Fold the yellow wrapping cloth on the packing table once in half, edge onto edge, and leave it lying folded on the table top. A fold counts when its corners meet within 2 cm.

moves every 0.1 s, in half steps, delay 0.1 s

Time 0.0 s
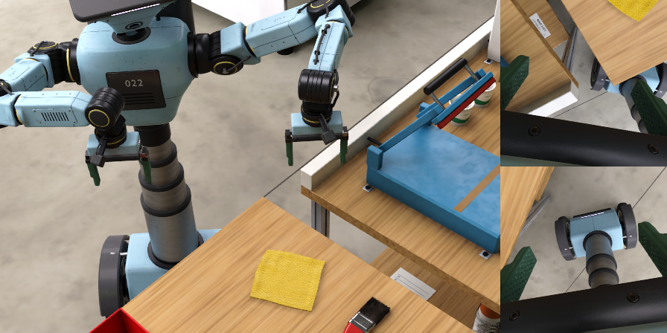C542 R409782552501600500400501498110e339739574 L523781559500600500400500498110e536726633

hold
L487502490498504501500
L467502476496508500500
L447510463494510500500
L430518452492510501500
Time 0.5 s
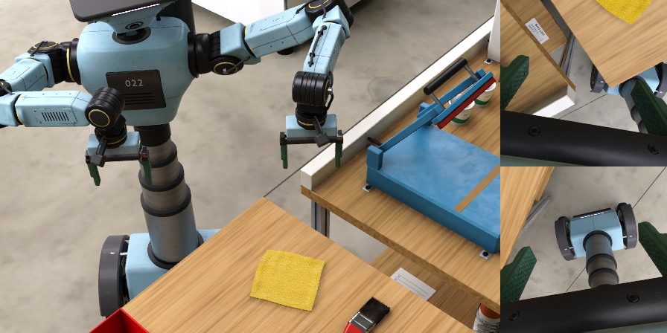C542 R409782552501600500400501498110e339739574 L517782555500600498400500502110e533724629

L426532447493512503500
L428544448493512503482
L434558453492512501500
L441568459492510501467
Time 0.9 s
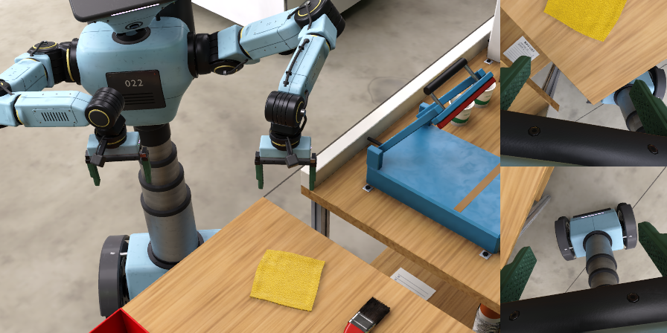C542 R409782552501600500400501498110e339739574 L500793543499600492401500512086e527722617

L449574464491510504500
L458582469491512504476
L466588473492512501500
L469590476492512501477
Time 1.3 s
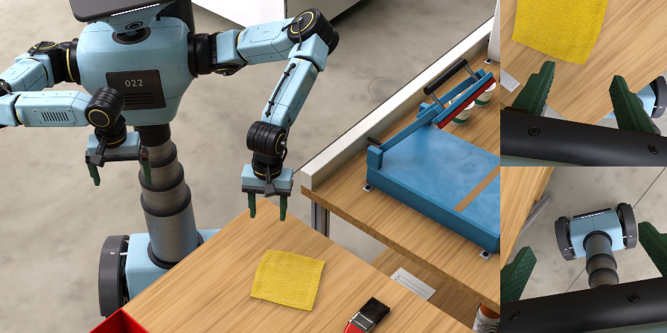C542 R409781552501600500400501498110e339739574 L492809537497599487402499520055e523727607

L475584480490512502500
L483574485490510502500
L490558491492508501500
L492542495494508502500
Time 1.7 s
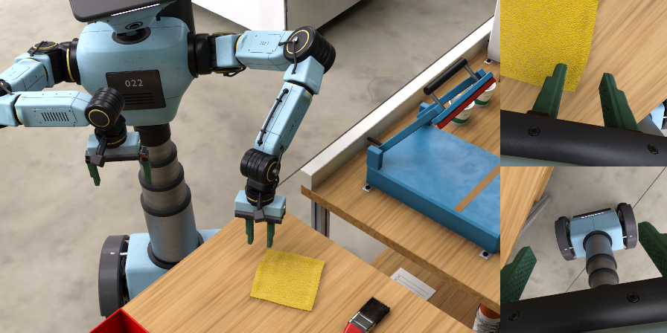C542 R409782552501600500400501498110e339739574 L487826533494598481404500528036e521733601

L494526496
hold
hold
hold
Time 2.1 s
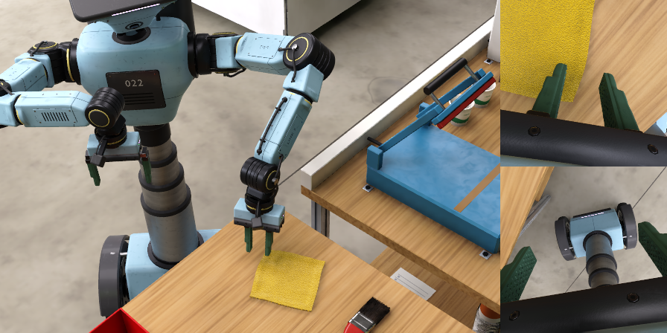C542 R409782552501600500400501498110e339739574 L487829533493598480404500530036e521735600

hold
L501508497
L498534488499502498500
L495560481
L496566484
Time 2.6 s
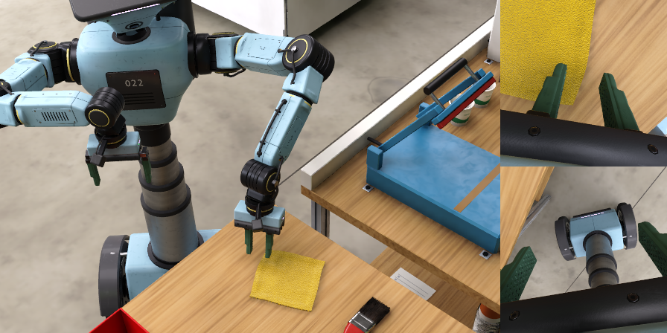C542 R409782552501600500400501498110e339739574 L486835531494598480405500530036e518738596

L498558490
L499542496
L499528498
L499520498
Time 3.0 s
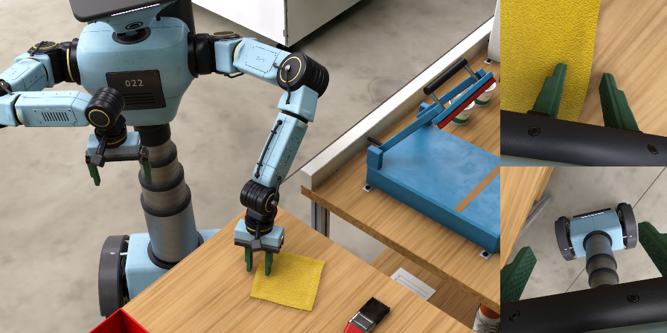C542 R409782552501600500400501498110e339739574 L486844530494598480405500530036e516744592

L500520500
L501514502
L501510502
L501508502
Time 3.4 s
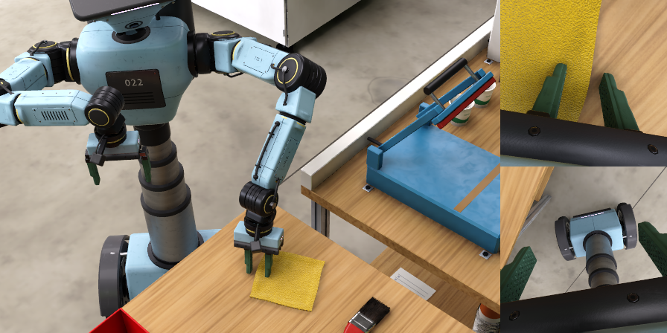C542 R409782552501600500400501498110e339739574 L486845529495598479405502530036e515743592

hold
hold
L501508502501502502493
L503508501
L504508500503500501486
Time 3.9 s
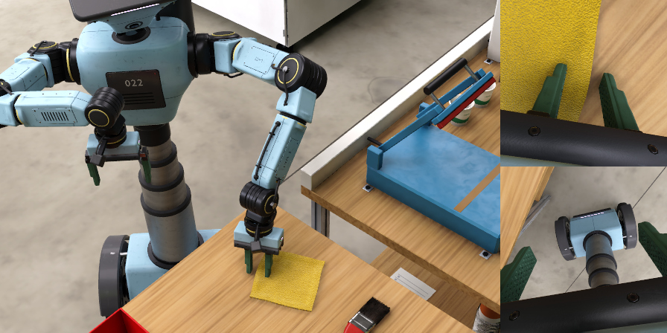C542 R409781552501600500400501498110e339739574 L486845529494598479405501531029e516743592

L505506502
L503506503501500502490
L505508502501500502490
L504508500501500502493
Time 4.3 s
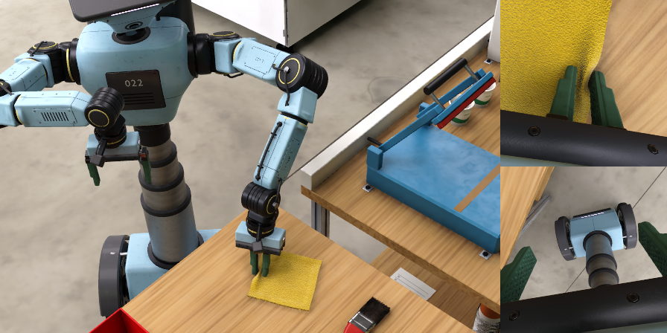C542 R409781552501600500400501498110e339739574 L487845529494598479405501531012e516744592

L506506500502500499494
L506506500
hold
hold
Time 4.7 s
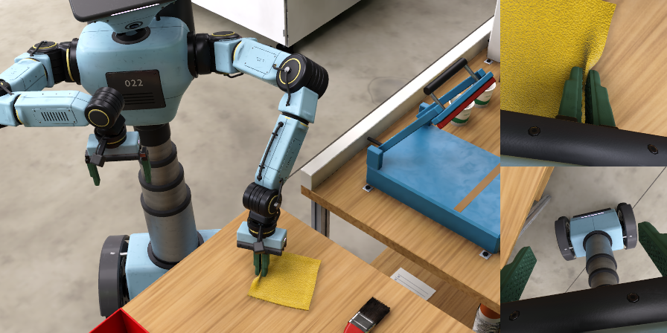C542 R409781552501600500400501498110e339739574 L488844529494598480405501531006e517744592

L503506503501500502490
hold
hold
L502498499500500500500
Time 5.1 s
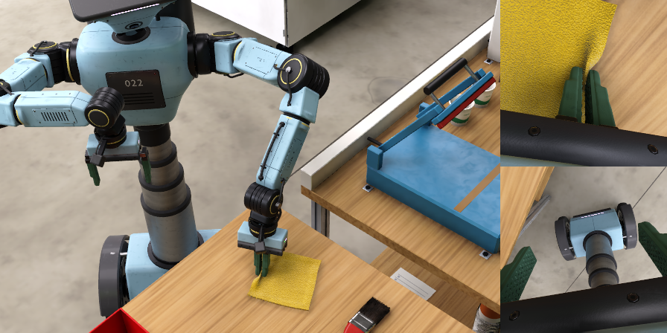C542 R409781552501600500400501498110e339739574 L488844529493598480405500531006e517744593

L506490500502500499500
L513480499
L519466495502498499500
L525458492
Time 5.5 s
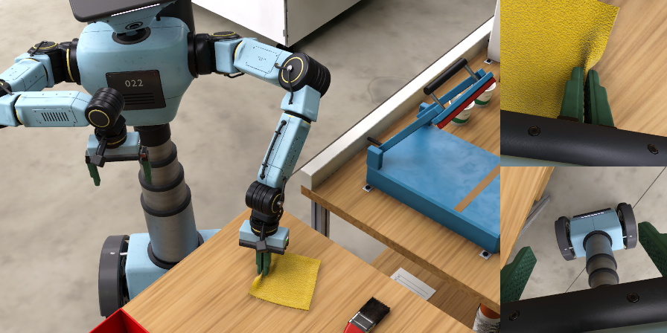C542 R409782552501600500400501498110e339739574 L490841529494598481405500531004e518743595

L534460489
L536468488
L524480491
hold
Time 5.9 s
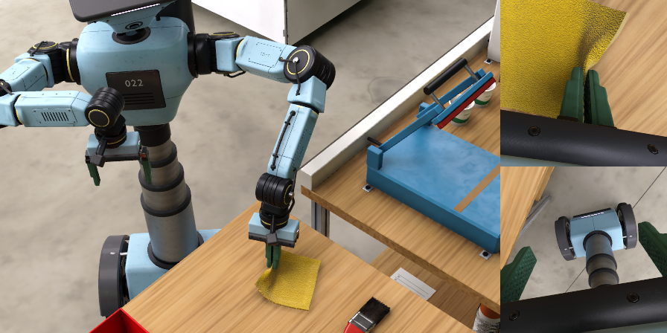C542 R409781552501600500400501498110e339739574 L497834526494598481405500530004e521741598

hold
hold
L521494494498500501500
L542490486498498501500
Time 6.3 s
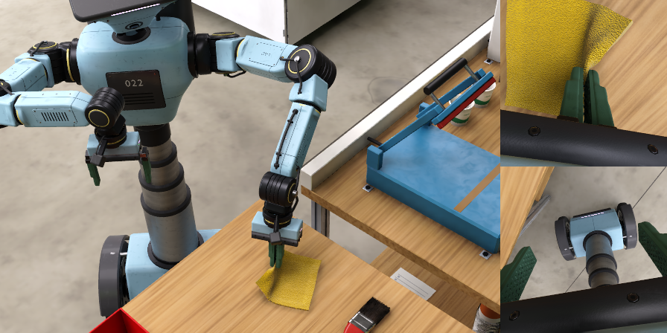C542 R409782552501600500400501498110e339739574 L499833526494598480405500530004e522742598

L549498483
L549512483
L544524485e498514494
L534530489e485504484
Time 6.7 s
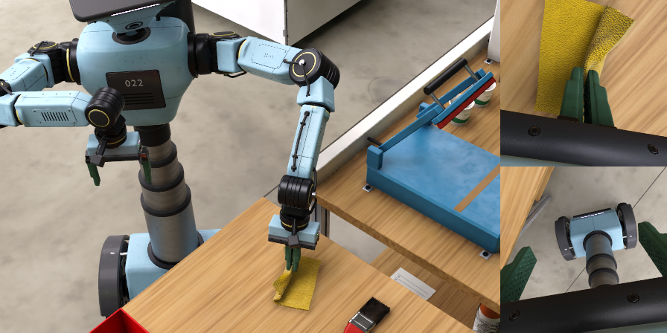C542 R409782552501600500400501498110e339739574 L509835522494598480404500529004e523745598

L522528491e480498482
L515520494e481494484
L507510497e488494492
hold
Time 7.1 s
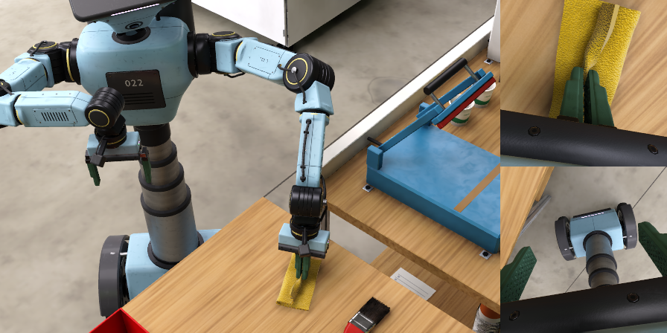C542 R409782552501600500400501498110e339739574 L513839521494598480404501529004e520745595

hold
hold
L506500498
L511502496e494500496
L516504496e491498493
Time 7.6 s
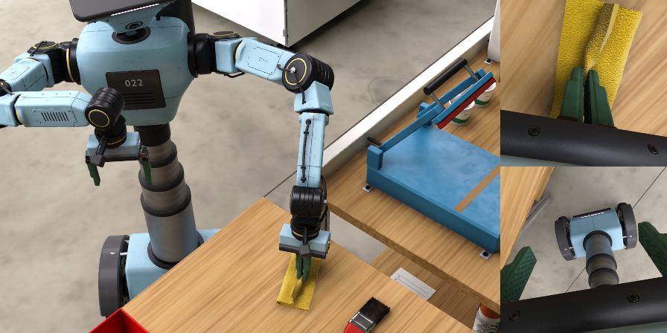C542 R409782552501600500400501498110e339739574 L514839521494598480404500529004e519745594

L513502495500500500540e490498491
L507500497500500500540e493498494
L504500499500500500539e497498499
Le500500500
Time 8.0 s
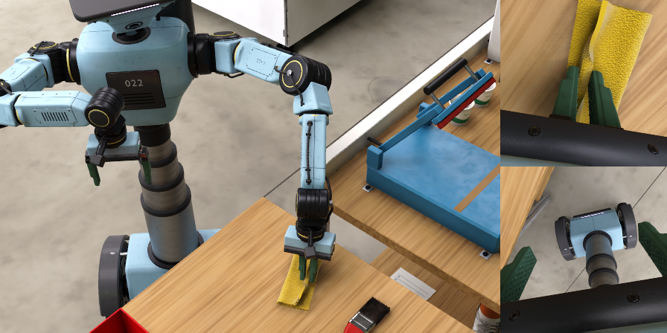C542 R409781552501600500400501498110e339739574 L516839520494598480404500529034e518744593

hold
L501502502
L501498502
L504484505
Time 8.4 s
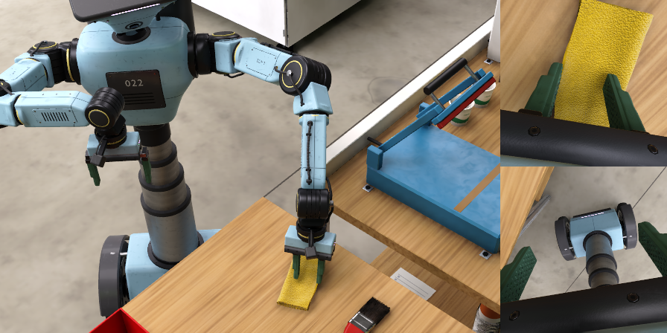C542 R409782552501600500400501498110e339739574 L516840520494598480404500529045e518744594

L506466510500500500540
L511446522500500500540
L515434533500500500540
L516430541500500500540e522446551
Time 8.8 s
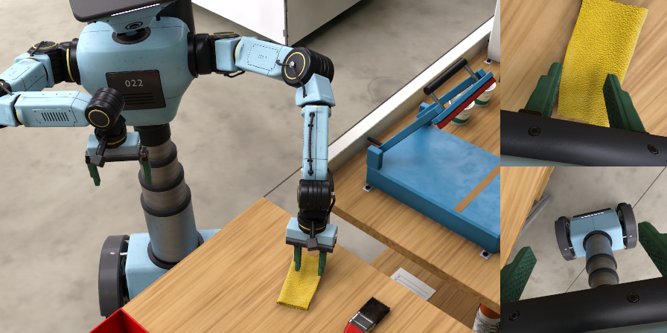C542 R409782552501600500400501498110e339739574 L518829524494598480404500529045e522737600

L515434550500500500540e522448556
L515440554500500500540e524454561
L514446559500500500540
L511456551502500499530
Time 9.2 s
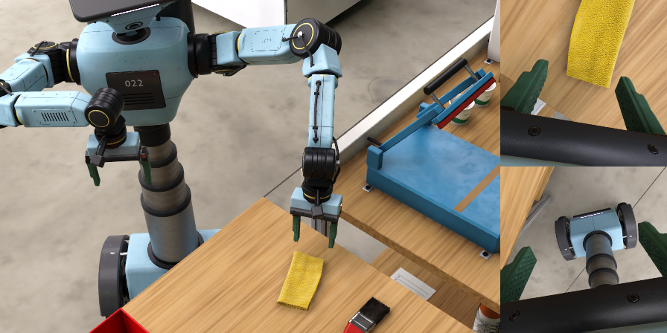C542 R409781552501600500400501498110e339739574 L521815536494598479404501529095e527726614

L509468539
L504484522
L501496508
hold
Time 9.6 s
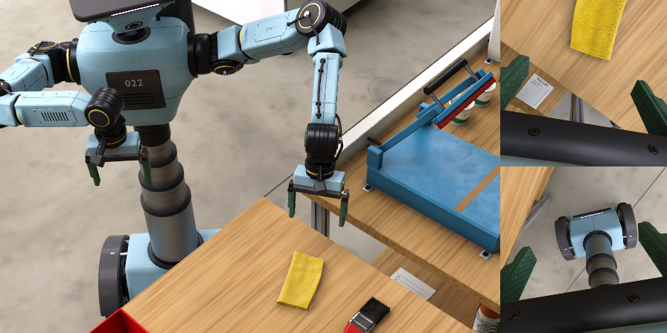C542 R409782552501600500400501498110e339739574 L522811542494598480404501529110e529724620

hold
hold
hold
hold
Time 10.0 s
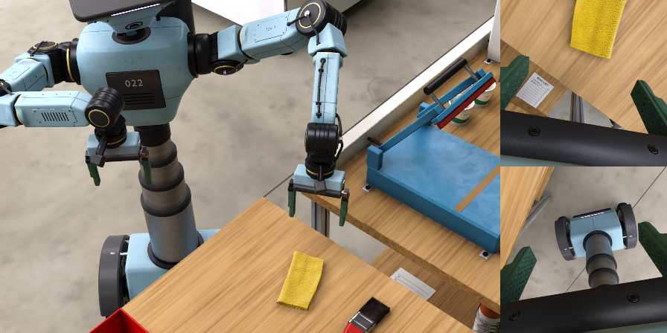C542 R409782552501600500400501498110e339739574 L522811542494598480404500529110e529724620

hold
hold
hold
hold
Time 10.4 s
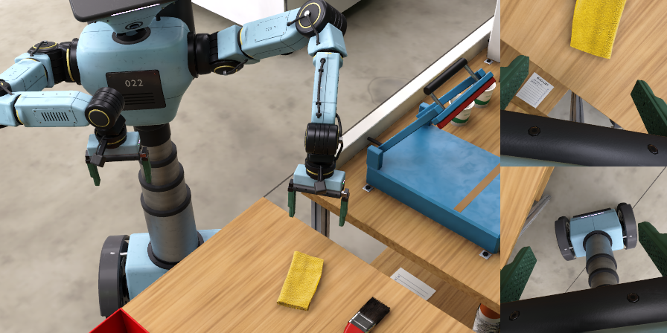C542 R409782552501600500400501498110e339739574 L522811541494598480404500529110e529724620

done
